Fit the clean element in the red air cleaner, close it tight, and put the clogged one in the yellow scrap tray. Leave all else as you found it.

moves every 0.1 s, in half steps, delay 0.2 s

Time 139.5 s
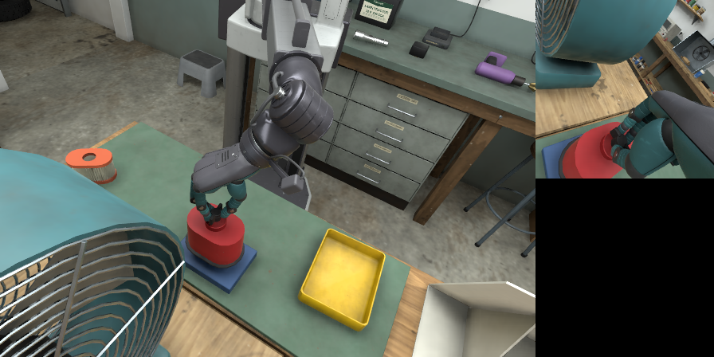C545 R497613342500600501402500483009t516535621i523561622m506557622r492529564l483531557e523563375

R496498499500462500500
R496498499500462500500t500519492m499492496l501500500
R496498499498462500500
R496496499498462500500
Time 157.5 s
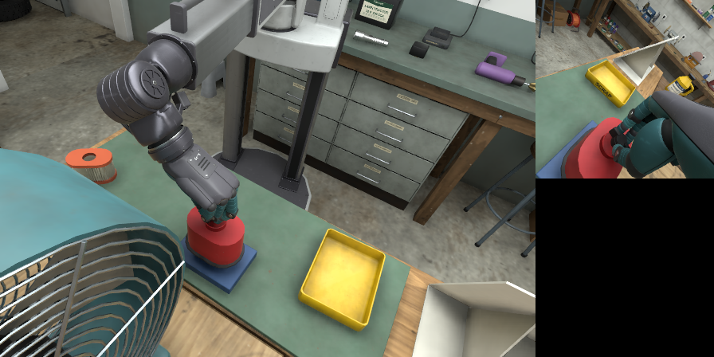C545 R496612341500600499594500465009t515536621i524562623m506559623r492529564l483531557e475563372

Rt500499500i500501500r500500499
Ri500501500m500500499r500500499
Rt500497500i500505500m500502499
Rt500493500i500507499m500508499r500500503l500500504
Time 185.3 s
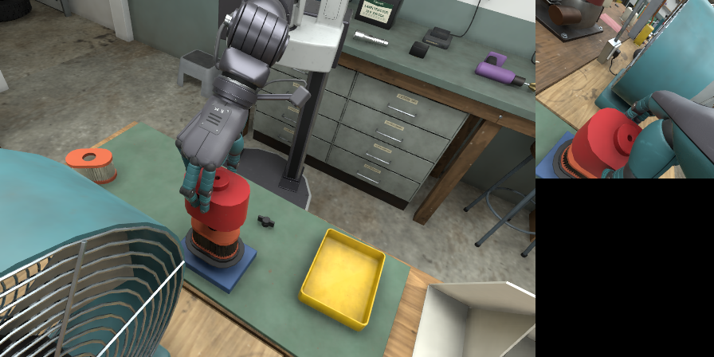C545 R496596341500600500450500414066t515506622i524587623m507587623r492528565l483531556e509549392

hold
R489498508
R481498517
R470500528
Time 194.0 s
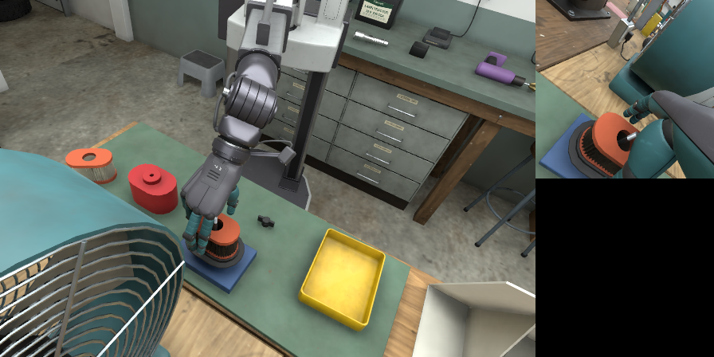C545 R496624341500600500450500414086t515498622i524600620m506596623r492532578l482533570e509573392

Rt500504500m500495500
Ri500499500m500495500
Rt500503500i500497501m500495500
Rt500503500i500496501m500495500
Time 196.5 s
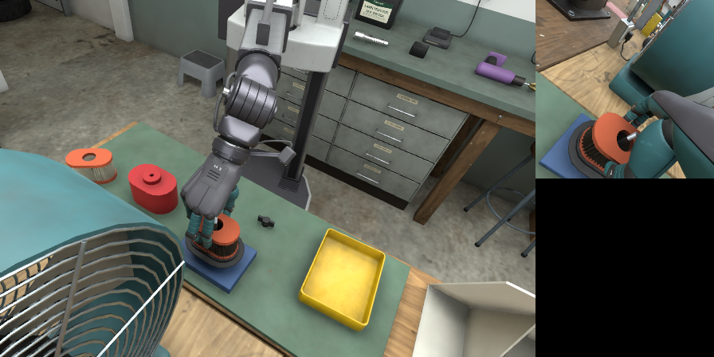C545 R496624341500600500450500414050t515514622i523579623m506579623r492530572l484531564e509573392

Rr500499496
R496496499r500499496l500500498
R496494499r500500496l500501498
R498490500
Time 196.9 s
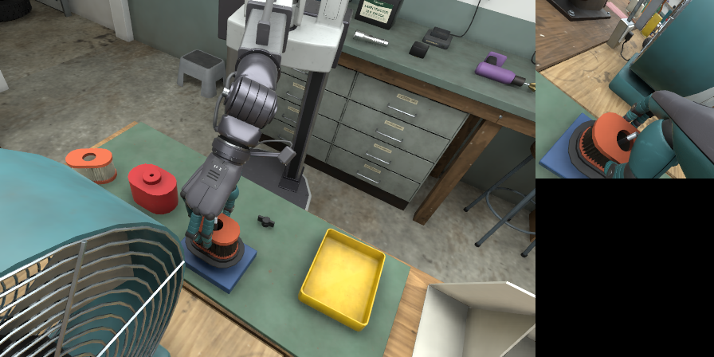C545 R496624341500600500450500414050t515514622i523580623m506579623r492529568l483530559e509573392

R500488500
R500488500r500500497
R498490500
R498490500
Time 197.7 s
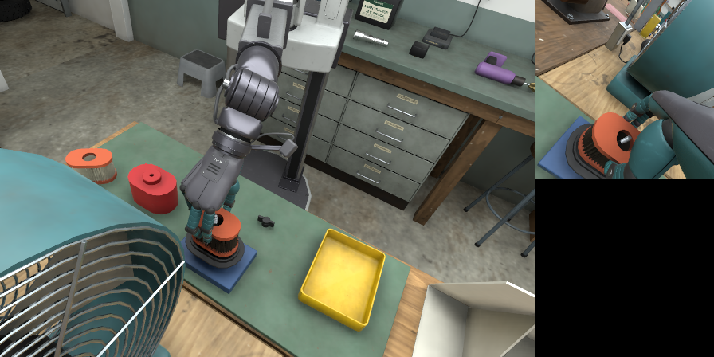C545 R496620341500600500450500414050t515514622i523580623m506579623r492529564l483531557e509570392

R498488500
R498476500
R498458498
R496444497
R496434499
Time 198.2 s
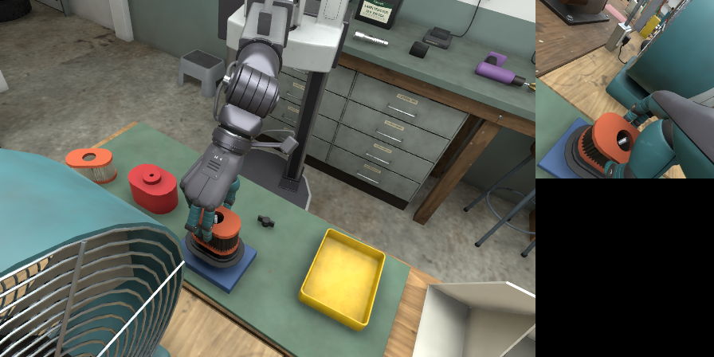C545 R496617341500600500450500413050t515514622i523580623m506579623r492529564l483531557e509566392

R498428502
R502428500
R508432501
R527442498500494500500
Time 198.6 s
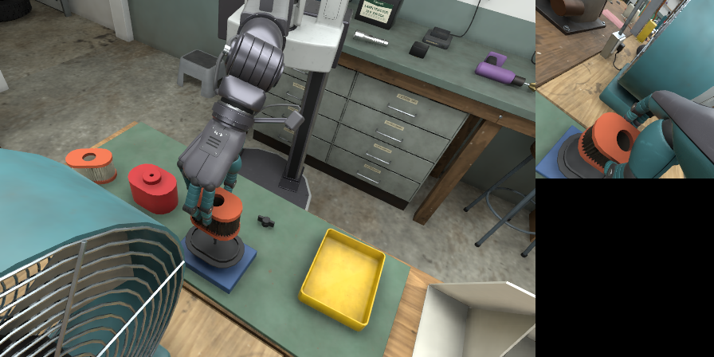C545 R496603341500600500450500414050t515514622i523580623m506579623r492529564l483531557e509553392

R546458493500486500500
R562480489500482498500
R571498488500482498500
R571508488500482500500
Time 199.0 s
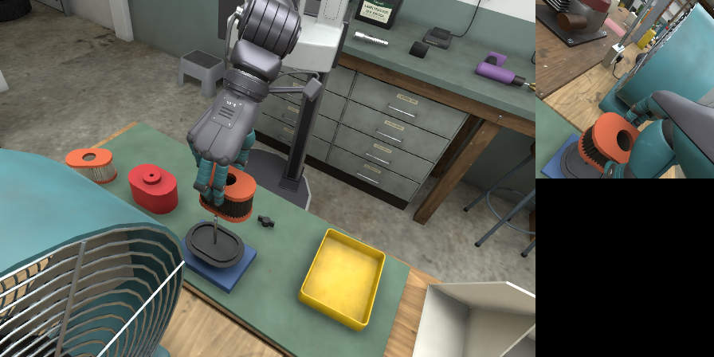C545 R503592340500600500455500411050t515514622i523580623m506579623r492529564l483531557e515546391

R571510488500480500500
R570510490500480498500
R568510492500480498500
R568508490498480500500t501525494m500486497
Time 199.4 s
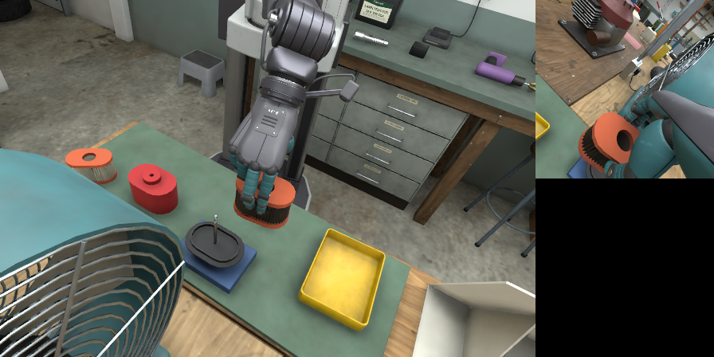C545 R517594338500600500466500406050t515514622i523580623m506579623r492529564l483531557e522547390

R568508490498482500500
R570508490500482498500
R571510488500480498500
R568514490500480498500
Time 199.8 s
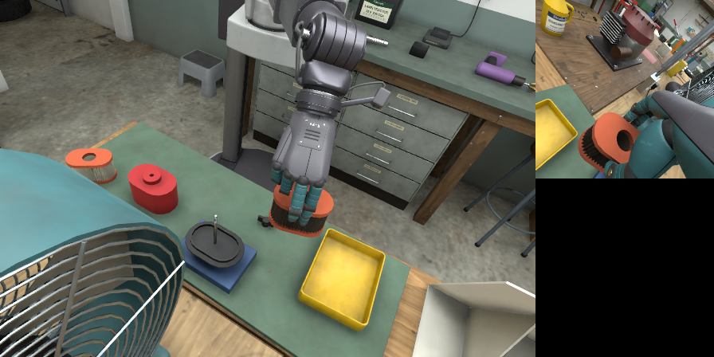C545 R534596336499600500481500402050t515514622i524580623m506579623r492529564l483531557e534549389

R564518491500482500500
R562528493500484498500
R559538495500484498500
R549548495500486498500
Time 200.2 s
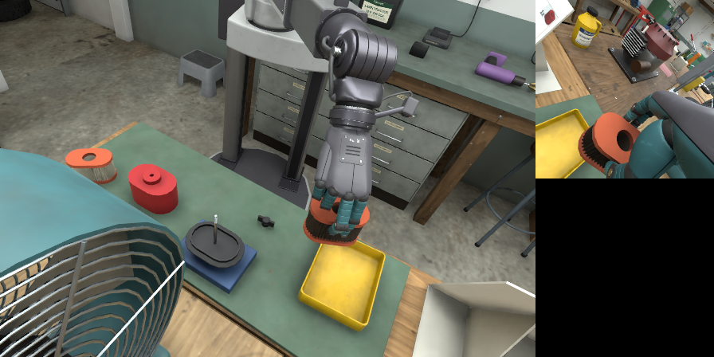C545 R548599334499600500495500400050t515514622i524580623m506580623r492529564l483531557e543552386

R539556496500488500500
R529562494498492500500
R519568495498494498500
R509572497500496498500
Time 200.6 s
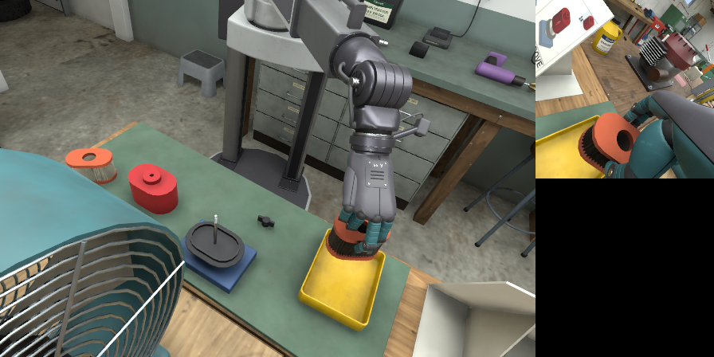C545 R559610333500600500505501400050t515514622i524580623m506580623r492529564l483531557e549562385

R502570498
R500564500
R498558500
R498546500
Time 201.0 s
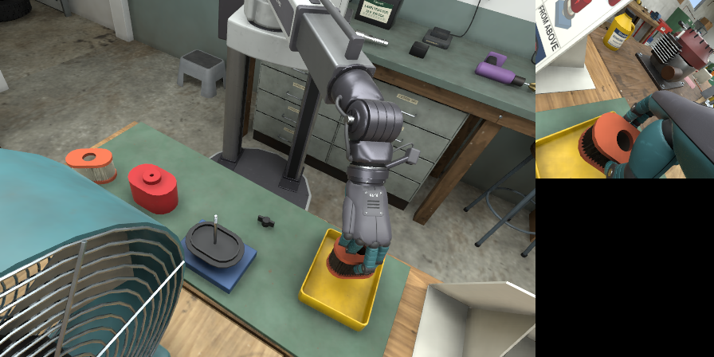C545 R561625333500600500507500400050t515514622i524580623m506580623r492529564l483531557e550575384

R498532500
R498520500
R498512500
R498508500
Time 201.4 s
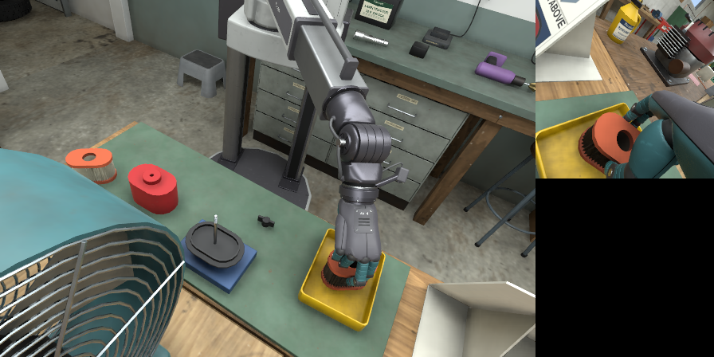C545 R561634333500600500507500400050t515514622i524580623m506580623r492529564l483531557e550582384

R498504500
R498502500
hold
hold
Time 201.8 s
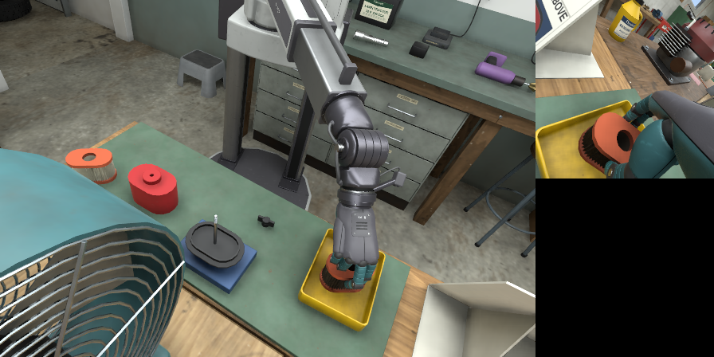C545 R561636333500600500507500400051t515514622i523580623m506580623r492529564l483531557e550583384

Rt501513498i499493500m500493499r500500499
Rt501500500i500499500m500499500r500500501
Rt500499500i500501500m500501500r499500500
Rr500500499
Rt500499500i500501500m500501500r500500499
Ri500501500m500501500
Rt500495500i500505500m500505500r500500501
Rt500492499i500508500m500508500r500500503l499501504
Rt500490499i500510499m500510499r499502509l499500506
Rt500494500m500507500l500500510
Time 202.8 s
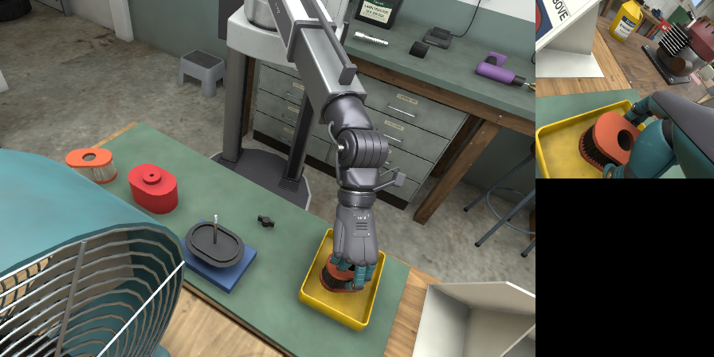C545 R561636333500600500507500400063t515508622i524586623m507586623r492529566l483531558e550583384

Rr499502509l500501507
Rl500501506
Rl500501502
Rl500500504
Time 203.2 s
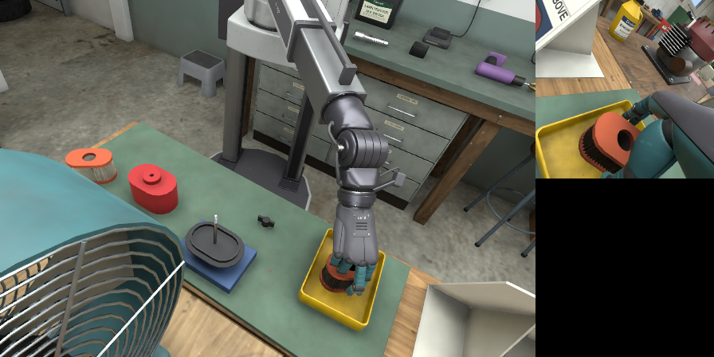C545 R561636333500600500507500400076t515502622i524593622m507593623r491531576l482532566e550583384

Rr500500501
Rl500500502
hold
R498492500
R498476500
R498454498
R498434498
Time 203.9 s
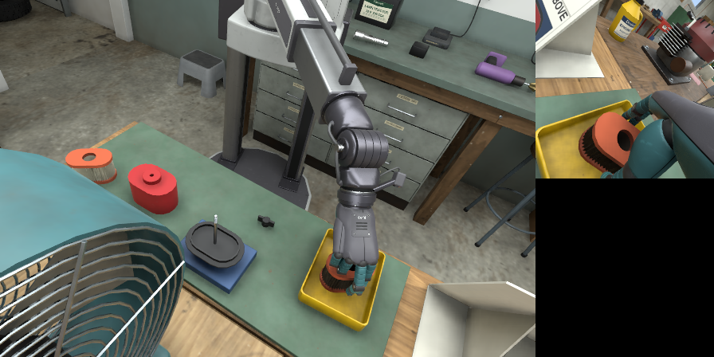C545 R561635333500600500507500400076t515502622i524593622m507593623r491531578l482532570e550581384

R494422501
R485412506
R470414512
R451422519
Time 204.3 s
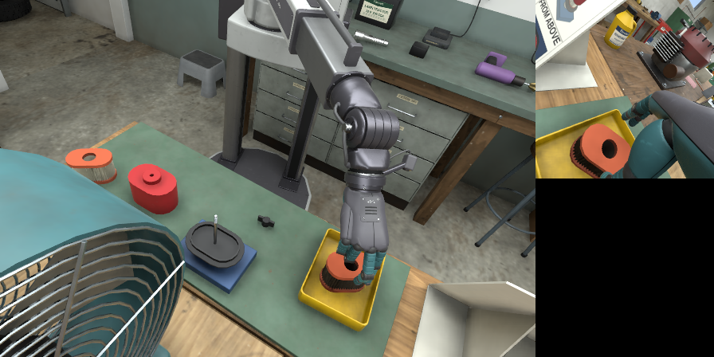C545 R561621333500600500507500400076t515502622i524593622m507593623r491531578l482532570e549568385

R433440526500498500500
R420460532
R412478535500498500500
R408494535
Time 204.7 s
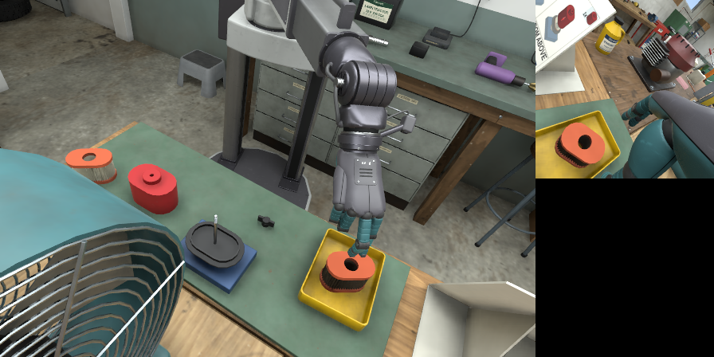C545 R550606337500600500508500400076t515502622i524593622m507593623r491531578l482532570e538557391

R406498534502498500500
R406498534
R406498536500498500500
R406500536
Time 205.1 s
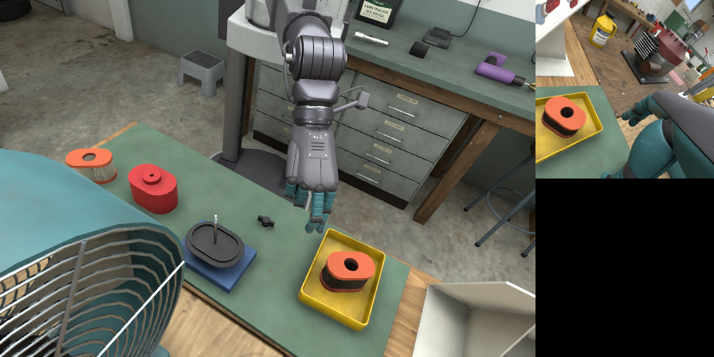C545 R531604345501600500509500400076t515502622i524593622m507593623r491531578l482532570e522556398

R404502536500498500500
R406504536
R406502536
R406500536502498502500
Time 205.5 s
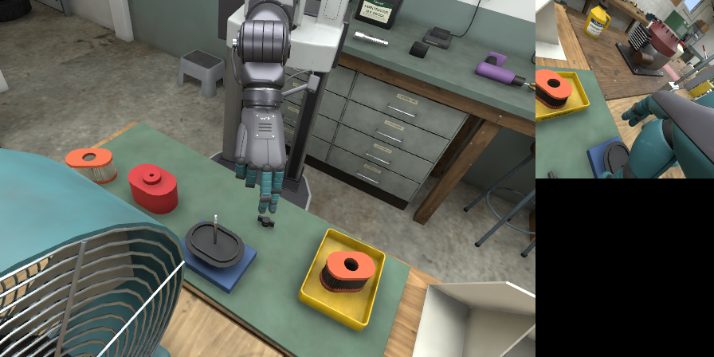C545 R512604353501600499510499401076t515502622i524593622m507593623r491531578l482532570e505557406

R406498536
R408500535502498500500
R408502535
R408502535500498500500
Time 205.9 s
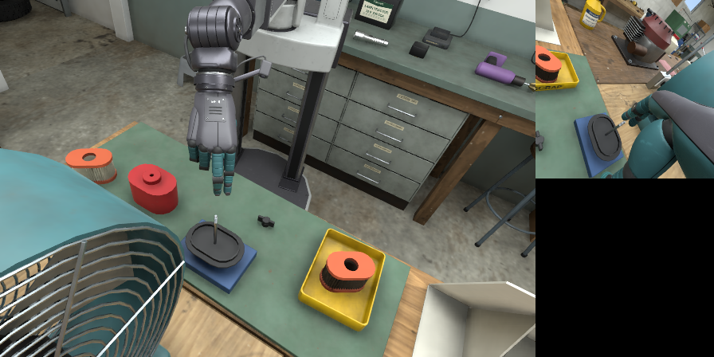C545 R495604360500600500511500401076t515502622i524593622m507593623r491531578l482532570e493556411

R408502535
R407504537
R409504537502498500500
R409504537
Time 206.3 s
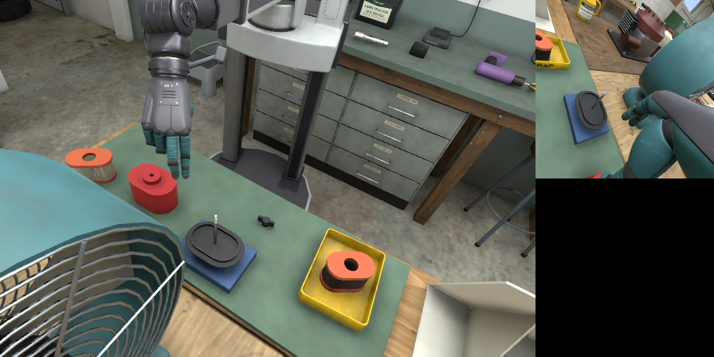C545 R473605368501600499513499401076t515502622i524593622m507593623r491531578l482532570e473557419

R409502537
R408502535500498502500
R406502534
R406502534
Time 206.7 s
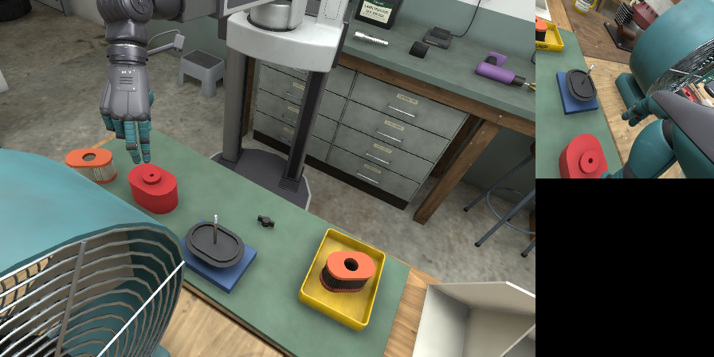C545 R454605376501600500514500401076t515502622i524593622m507593623r491531578l482532570e457557425

R408506535502498500500
R408514535
R416530532
R431550528
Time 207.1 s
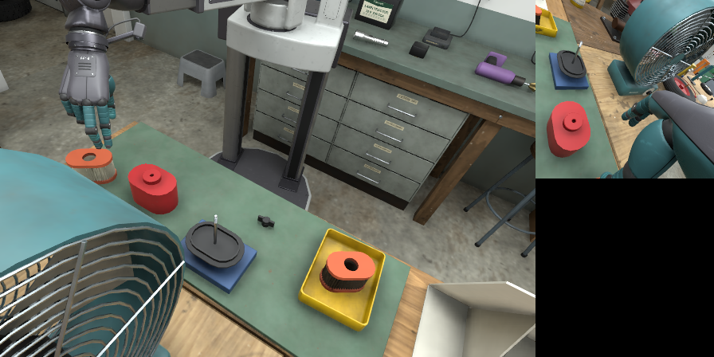C545 R435606384500600500516500401076t515502622i524593622m507593623r491531578l482532570e440558430

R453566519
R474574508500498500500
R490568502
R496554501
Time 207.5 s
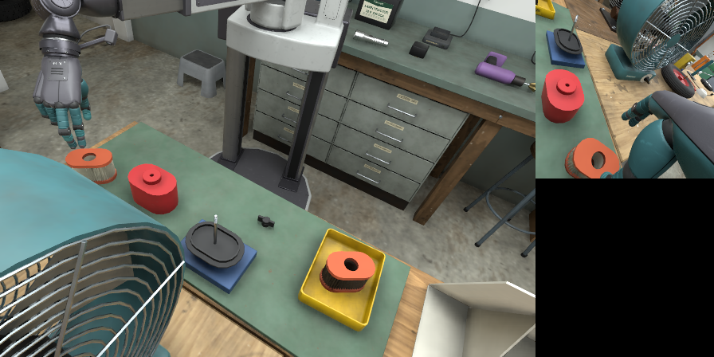C545 R422617389501600500516500401076t515502622i524593622m507593623r491531578l482532570e431569433

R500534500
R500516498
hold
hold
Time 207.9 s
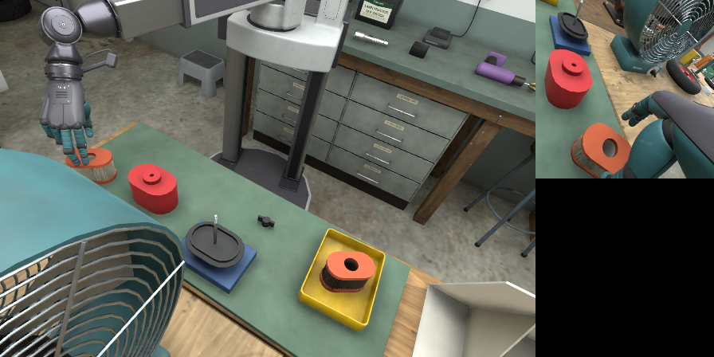C545 R421627389501600500517500401076t515502622i524593622m507593623r491531578l482532570e430576434

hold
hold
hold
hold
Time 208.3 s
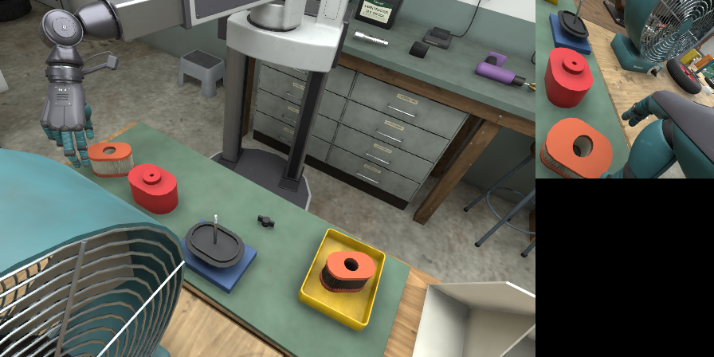C545 R421627389501600500517500401076t515502622i524593622m507593623r491531578l482532570e430576433

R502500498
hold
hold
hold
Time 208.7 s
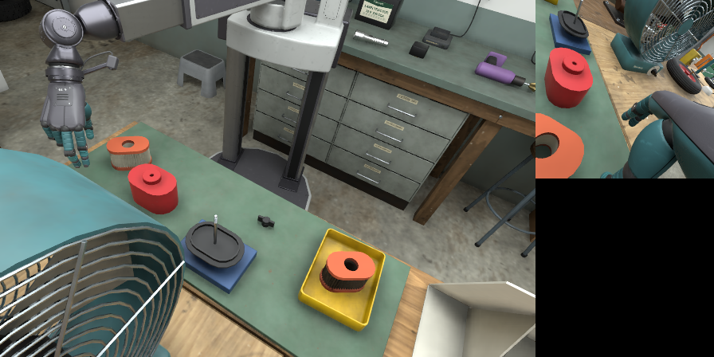C545 R422627389501600500517500401076t515502622i524593622m507593623r491531578l482532570e430576433

R505500505
R513498510
R522498517500498500500
R527498520500496500500
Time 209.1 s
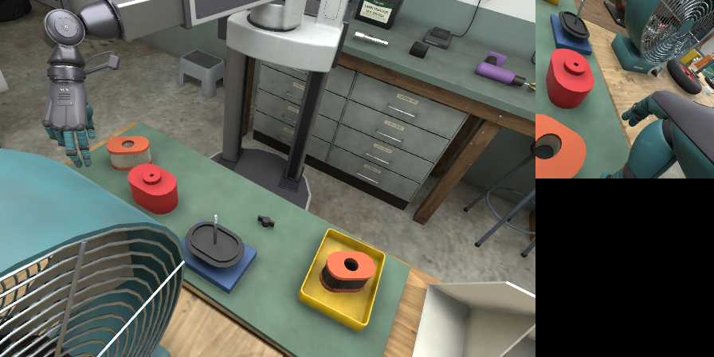C545 R423627390501600500517500401076t515502622i524593622m507593623r491531578l482532570e432575435

R533498525500496500500
R534498527502496500500
R536498530502496500500
R534498527500496500500
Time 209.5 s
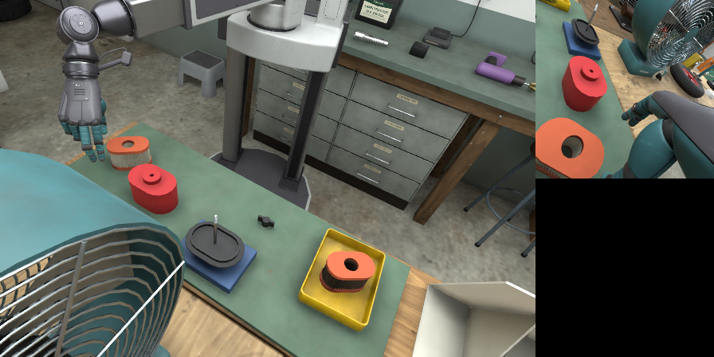C545 R429627395500600500519500402076t515502622i524593622m507593623r491531578l482532570e438575440

R535500525500496500500
R533504523500496498500
R523518520
R514534514500498500500
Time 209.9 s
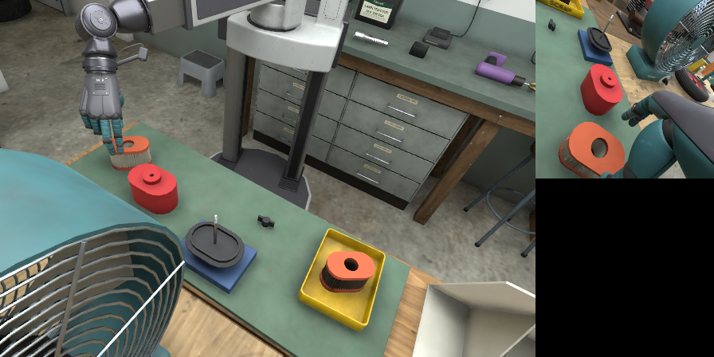C545 R436626401500600500522500402076t515502622i524593622m507593623r491531578l482532570e443575444

R505540505
R502538500
R500528498
R498520500
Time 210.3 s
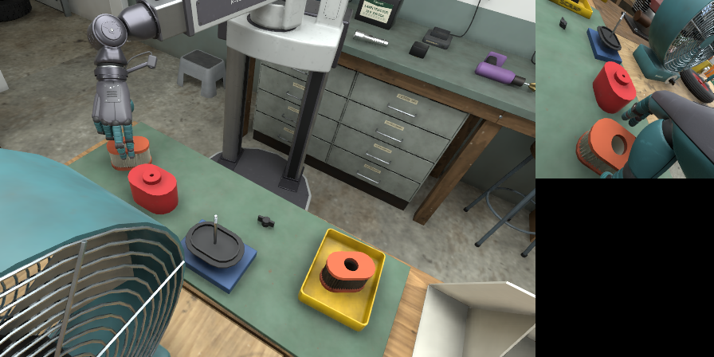C545 R439634403500600500523500403076t515502622i524593622m507593623r491531578l482532570e446581447

R498510500
hold
R500502498
hold
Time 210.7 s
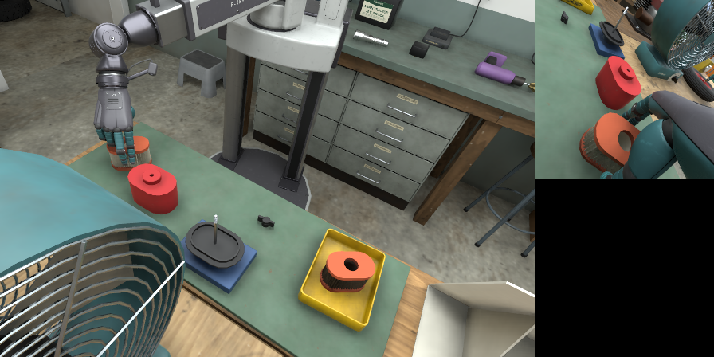C545 R439637403500600500523500403076t515502622i524593622m507593623r491531578l482532570e446583447

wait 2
Rt500503500i500497501m500497500
Rt500505500i500495501m500496500
Rm500495500
Rt500504500i500496501m500495500
Rm500495500
Rt500502500i500498500m500495500
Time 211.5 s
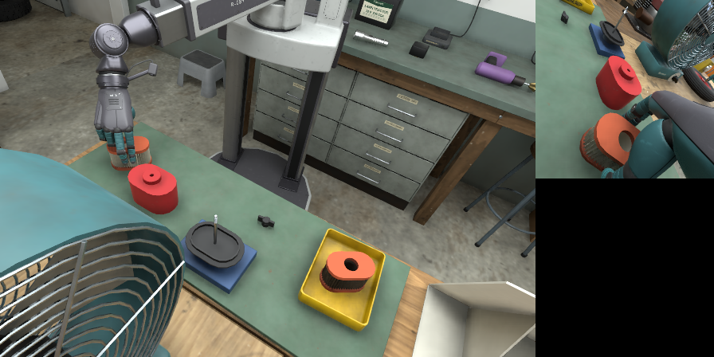C545 R439637403500600500523500403067t515506622i524588623m507589623r491531578l482532570e446583447

Rt500502500m500495500
Rt500503500i500498500m500495500
Rt500504500i500497500m500494500
Rt500504500i500497500m500494500
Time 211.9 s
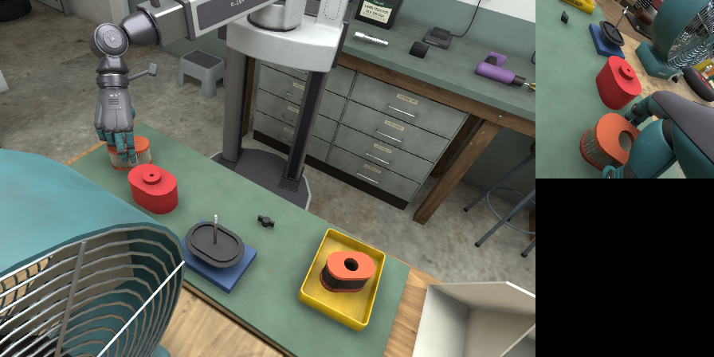C545 R439637403500600500523500403059t515509622i524585623m507582623r491531578l482532570e446583447

Rt500504500i500497500m500498500
Rt500499500i500498500m500500499
Ri500497500
hold
hold
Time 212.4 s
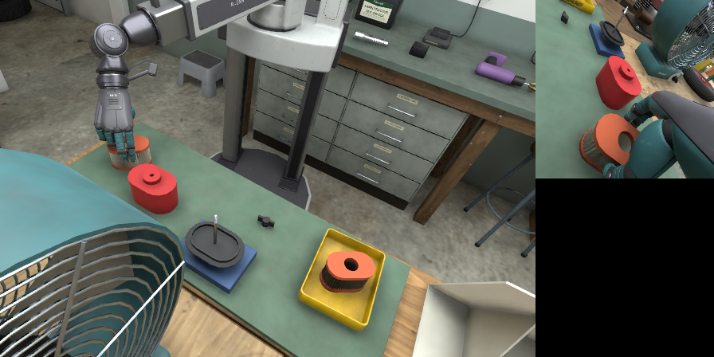C545 R439637403500600500523500403055t515510622i523581623m507580623r491531578l482532570e446583447

Ri500498500
Ri500497500
hold
Rt500507499i500501500m500498500r500500499
Rt501517498i500496500m500493499r500499497l501500498
Rt501525495i499491499m499489498r500499496l501499496
Rt501525495i499487499m499487497r500499496l502499496
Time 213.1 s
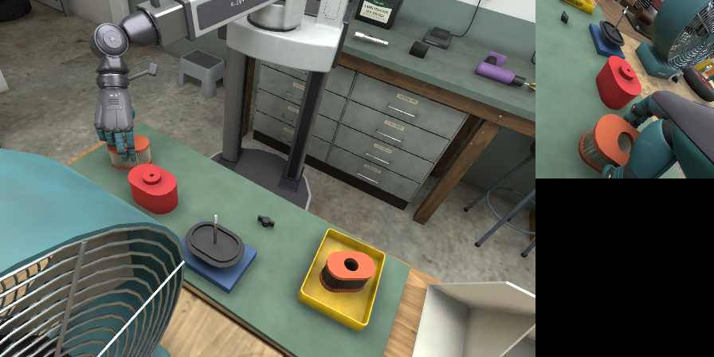C545 R439637403500600500523500403053t515511622i524580623m507580623r491531578l482532570e446583447

Ri499486499m499486497r500499496l502499496
Rm500486497r500499496l501500496
Rr500499496l501499496
Rt502525494i499488499m500487497r500499496l501499496
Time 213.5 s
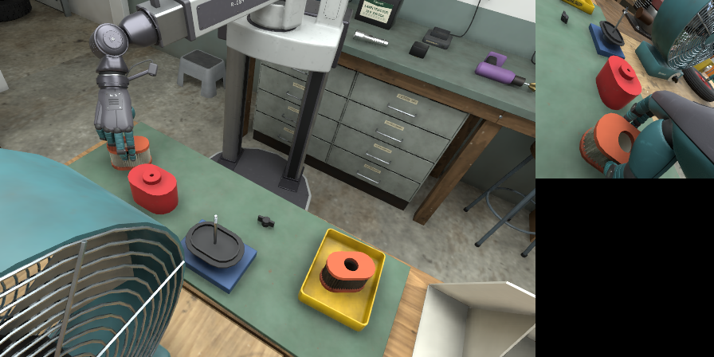C545 R439637403500600500523500403051t515513622i524579623m506579623r491530575l483531565e446583447

Rr500499496l501500496
R500494500
R500482500r500499496
R500466498r500500496l500500498
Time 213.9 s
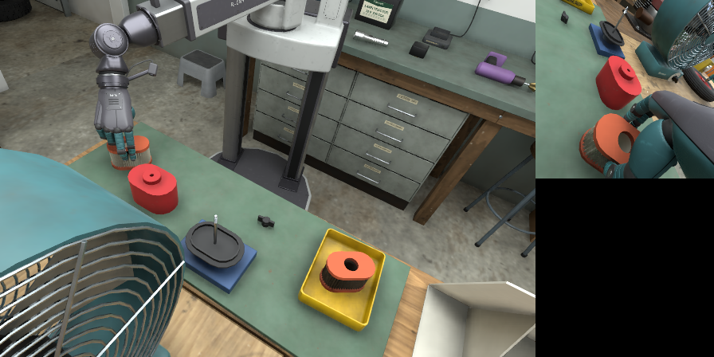C545 R439637403500600500523500403050t515513622i524579623m506579623r492529570l484530559e446583447

R498452498
R498440498
R498432498t501525494r500500497
R498428498
